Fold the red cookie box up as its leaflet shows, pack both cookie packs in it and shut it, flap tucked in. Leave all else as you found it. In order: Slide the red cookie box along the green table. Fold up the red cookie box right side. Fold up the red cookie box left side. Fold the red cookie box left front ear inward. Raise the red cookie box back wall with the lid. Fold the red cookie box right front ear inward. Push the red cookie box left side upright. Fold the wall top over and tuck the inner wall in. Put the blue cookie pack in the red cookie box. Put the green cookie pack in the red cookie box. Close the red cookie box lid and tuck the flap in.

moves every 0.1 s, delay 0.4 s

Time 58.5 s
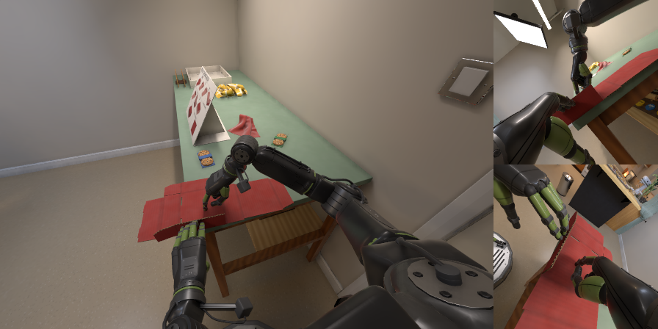C541 R479625342514599507402515488000t533578595i529610621m505541564r490537559l478537554e562598321 L468626303488581557517559421096t515512623i521395625m504393625r488393622l472396602e413629222

R501506498501500500500i501500500 L497496500
R502507498501501503500 L493492501498501500500
R503510498502502506500 L489487504497501499500e491494510
R502511497503502510500 L486484506496501499500
R503513497504502513500 L484483507494501499500
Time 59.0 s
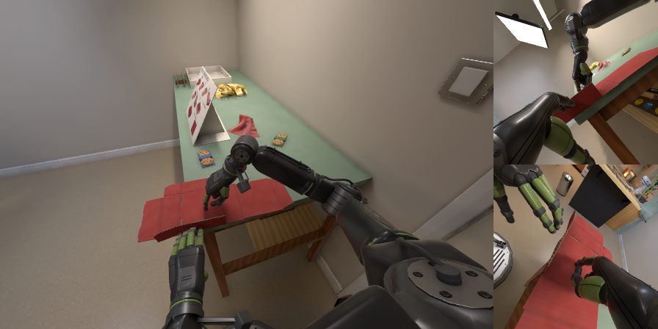C541 R479625342514599507402515488000t533578595i529610622m505541564r490537559l478537554e562598321 L468626299488581557517559421096t515512623i521395625m504394625r488393622l472396602e413629219

R503513497504502514500i500501499 L484483509493501499500
R502513497503502513500 L483484512492500498500
R501512497503502512500 L482486515490500498500
R501509498503502509500i500498500 L481488519487501498500
R501506498502501505500i500498501 L481488521485501498500
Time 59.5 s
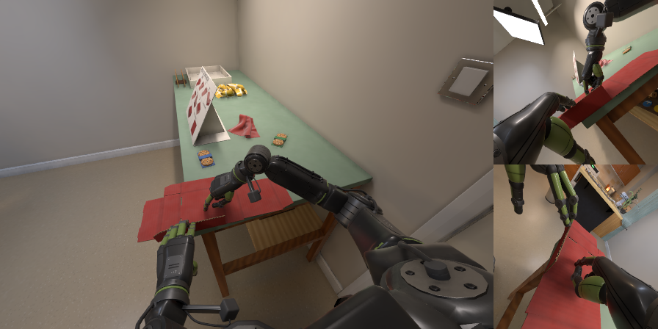C541 R479628341495599511401495491000t533578595i529610622m505541564r490537559l478537554e572603315 L462620301490585552516553417096t515512623i521395625m504394625r488393622l472396602e409626224

R501504499501501502500i500497501 L482489523486501497500e496482532
R500503499 L484490524487500497500
R498502498 L486491522487500498500
R496502496 L488491521488501498500
R494502495i500496502 L490492521489501498500
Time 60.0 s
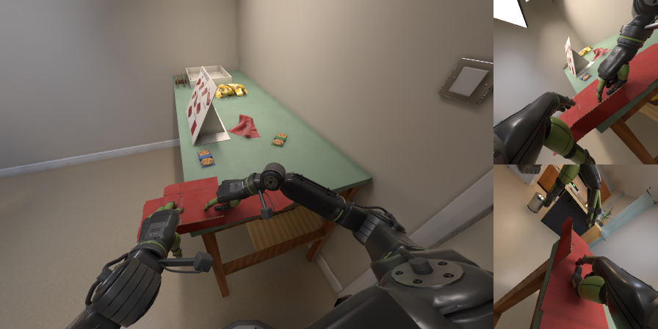C541 R479632340473595516404474494000t533578595i529612620m505541564r490537559l478537554e581608306 L452613310494594532517533407096t515512623i521395625m504394625r488393622l472396602e406620238

R493502494 L490494521490501498500
R494502494i501496502 L490495520493501499500
R495503494 L490496521496501499500
L489499524498500500500
L488501528499500500500
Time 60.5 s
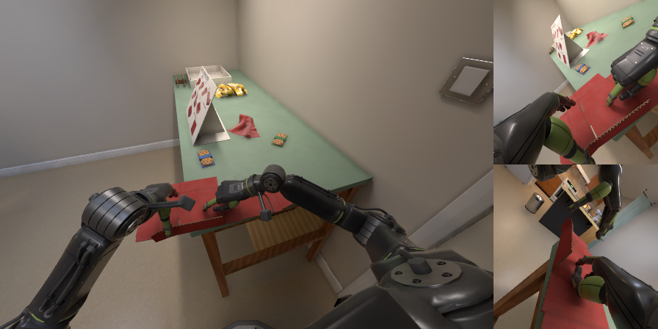C541 R478632340472595516404473494000t533578595i528611620m505541564r490537559l478537554e581609305 L445609322499600509517509402096t515512623i521395625m504394625r488393622l472396602e406610253

Ri502496502 L487503532500501500500
L487505536501501500500
Ri503496501 L487506537502501500500e497482512
Ri503497501 L488507537
L488506533501501500500e502484512
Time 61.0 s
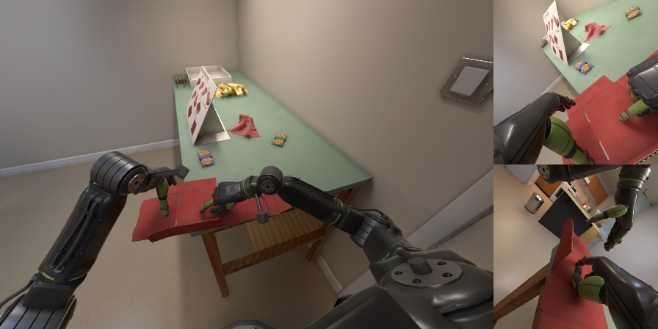C541 R476632338472595517404472494000t533578595i528610621m505541564r490537559l478537554e580609305 L440608335500600499515499401096t515512623i521395625m504394625r488393622l472396602e408604261

L491505528
L493503520
Ri503497501 L495502512
L497500505
hold
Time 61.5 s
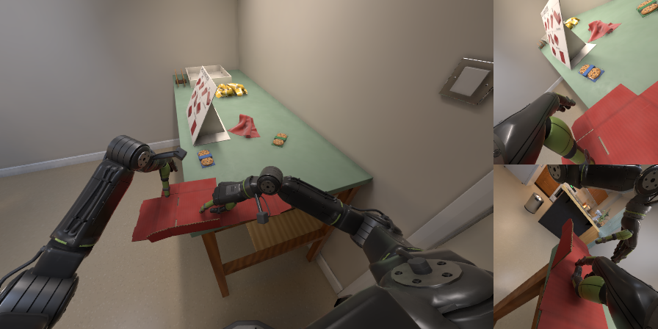C541 R476632338472594517404472494000t533578595i528610622m505541564r490537559l478537554e580610305 L433612355500600499513499401096t515512623i521395625m504394625r488393622l472396602e408596267

hold
hold
hold
hold
Ri503497500
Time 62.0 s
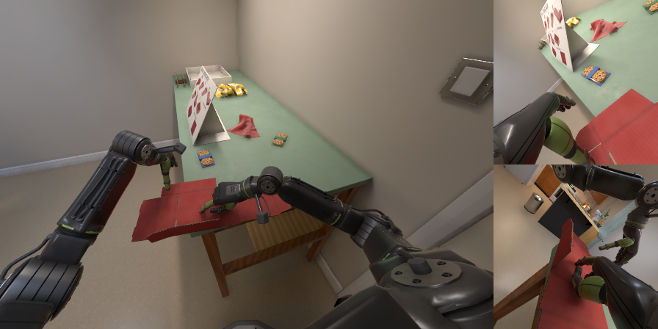C541 R476632338472594517404472495000t533578595i529610622m505541564r490537559l478537554e580610305 L431613361500600500513500401096t515512623i521395625m504394625r488393622l472396602e410593270

L499499498
Ri503496501
hold
Ri502495502
hold
Ri501495502 Lt505497501i500497499m500499500
Lt533476502i501491496m500492499r500497499
Lt557446489i503475486m500481496r498486494l498496497
R500503498 Lt554420469i505469479m500467487r497476488l494493495
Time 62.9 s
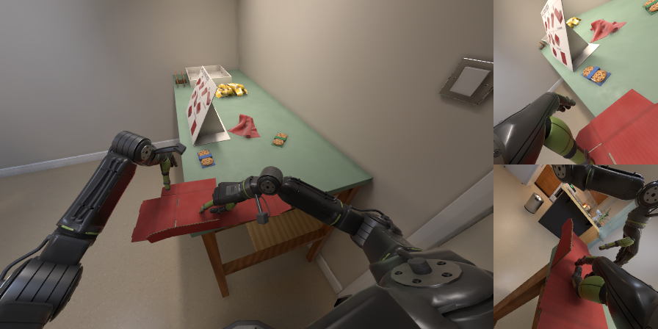C541 R476632338472595516404472495000t533578595i530611621m505541564r490537559l478537554e580610305 L431613361500600500513500401096t515512623i521395625m504394625r488393622l472396602e410593270

Lt517411453i505471478m500466483r496474484l491487489
Lt487433461i503484486r496475481l490484486
Ri501495502 Li501492492m500488490r498485487l493489489
Lt488488494i500500499m501496496
Li499516509m501506504r500502502l499499498
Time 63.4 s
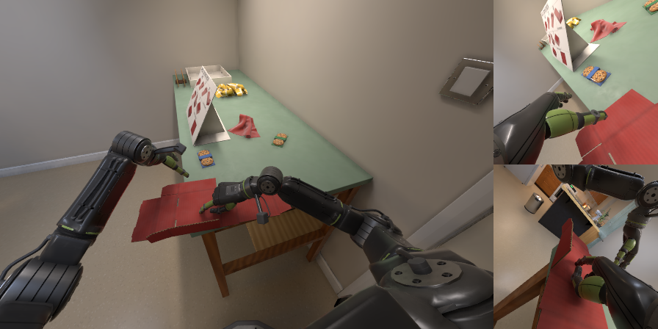C541 R476632338472595516404472494000t533578595i529610621m505541564r490537559l478537554e580610305 L431613361500600500513500401066t578450606i524370611m504367618r485375614l469393601e410593270

Lt502503502i498539511m501533514r501521513l501507504
Ri501494502 Lt502503503i498550503m500555510r503545515l504525509
Lt503504503i498538494m500551499r503553504l506542503
Lt503503502m500532494r503542494l506539495
Ri500494502 Li500506497m500512496r501522492
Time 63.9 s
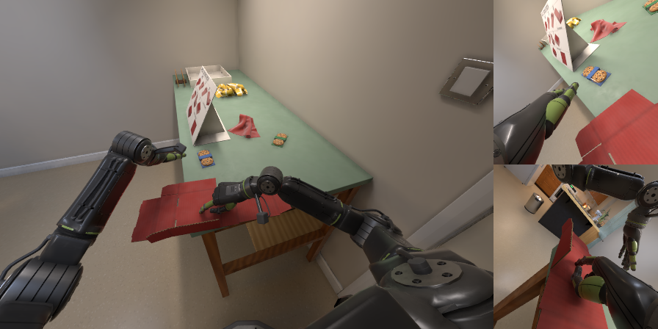C541 R476632338472595516404472494000t533578595i529610621m505541564r490537559l478537554e580610305 L431613361500600500513500401022t560399576i525370610m505354609r483358600l461383592e410593270

Li500504497m500506498l501508495
Lt501501500m500503498r500503499l500503498
hold
hold
hold
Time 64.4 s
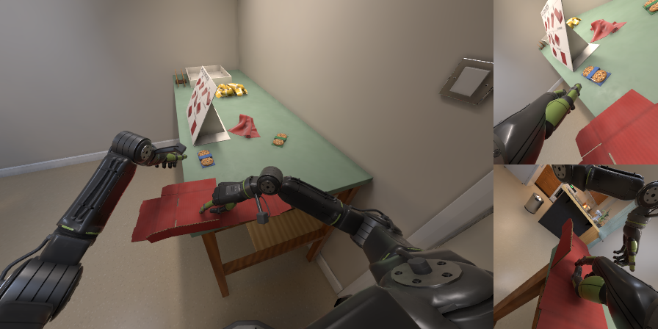C541 R476632338472595516404472494000t533578595i529610621m505541564r490537559l478537554e580610305 L431613361500600500513500401000t564403580i523417607m505413613r487419607l468429593e410593270

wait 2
L500504500501499497500
L500510501501498494500
R500504499 L500518502501496492500
L500522504502495490500
R501505498i501495502 L500524503502495490500
L500523502502497493500
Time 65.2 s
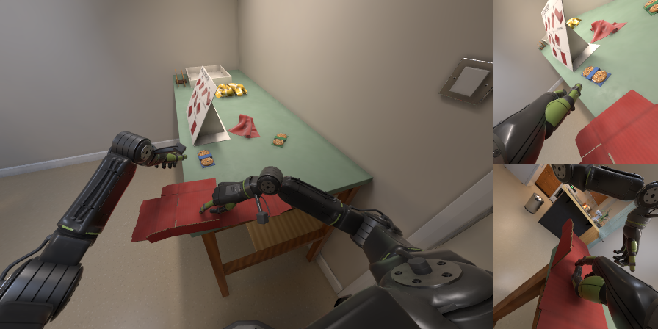C541 R476632338472595516404472494000t533578595i529610621m505541564r490537559l478537554e580610305 L431614362502600501513500401000t565404580i523420605m505416611r487421606l468432591e410594270

L500522500501498496500
L500521499
Ri501493502 L499520499
L499519498
L499515498
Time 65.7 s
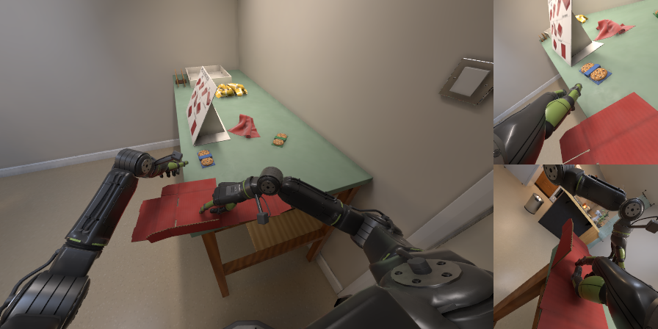C541 R476632338471594516404472494000t533578595i529611621m505541564r490537559l478537554e580610305 L432626364518598504520500402000t565404580i523420605m505416611r487422606l468432591e412601266

L500511497
Ri502493502 L503506492
L504501486
L505500483
L505499483
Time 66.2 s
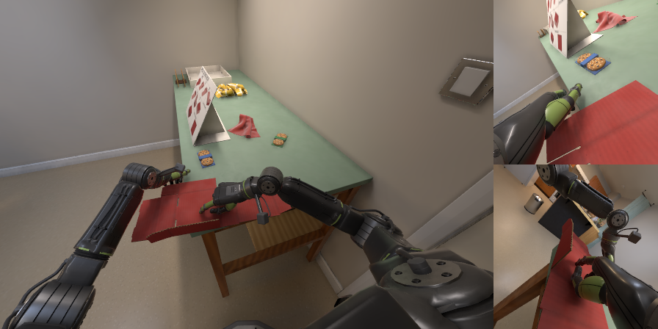C541 R476632338471594516404472494000t533578595i529610621m505541564r490537559l478537554e580610305 L432637364519598504521500402000t565404580i523420605m505416611r487422606l468432591e414605264

L503496489
L501493495
L500489498
L501486498
Ri501492503 L501484499
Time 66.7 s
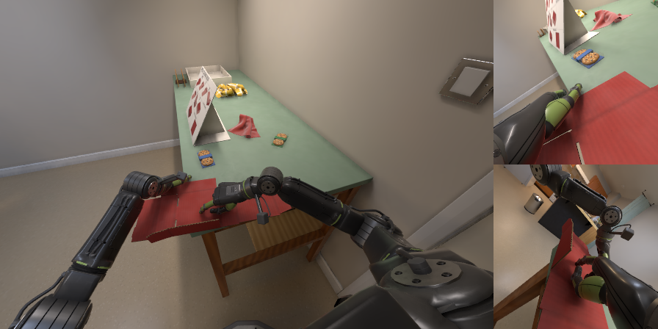C541 R476632338471594516404472494000t533578595i529610621m505541564r490537559l478537554e580610305 L435638357519598504521500402000t565404580i523420605m505416611r487422606l468432591e412609259

L502484499l501500500
L504485498501502501500
L506487498500503503500
L509489498500504504500
L512489498500505506500
